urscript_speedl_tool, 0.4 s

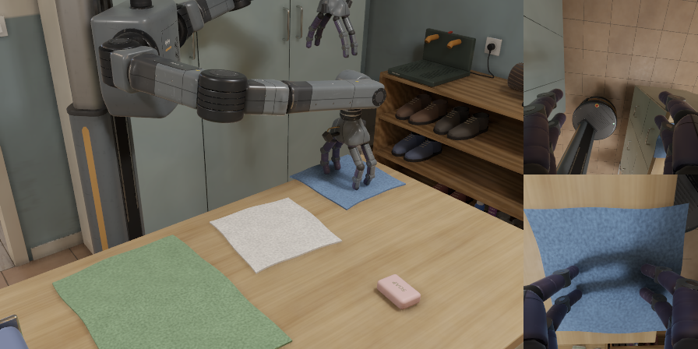R 239 738 1412, 0 100 0, -59 0 81, 99, tips 22 -60 175, 22 59 176, -22 59 176, -22 -60 175. L 240 501 1927, 0 100 0, 66 0 -75, 151, tips 22 88 176, 22 -88 176, -22 -88 176, -22 88 176. Camera 759, 0 46 89, 100 1 0

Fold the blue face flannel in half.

speedl(in_tool([0.000, 0.009, -0.018, 0.06, -0.01, 0.00]), a=5) # right
rq_move(85) # right
set_thumb([0.000, 0.000, 0.000]) # right
set_index([0.000, 0.002, 0.000]) # right
set_middle([0.000, 0.002, -0.001]) # right
set_ring([0.000, 0.001, 0.003]) # right
speedl(in_tool([0.000, 0.000, 0.000, 0.00, 0.00, 0.00]), a=5) # left
rq_move(0) # left
set_thumb([0.000, 0.000, 0.000]) # left
set_index([0.000, 0.000, 0.000]) # left
set_middle([0.000, 0.000, 0.000]) # left
set_ring([0.000, 0.000, 0.000]) # left
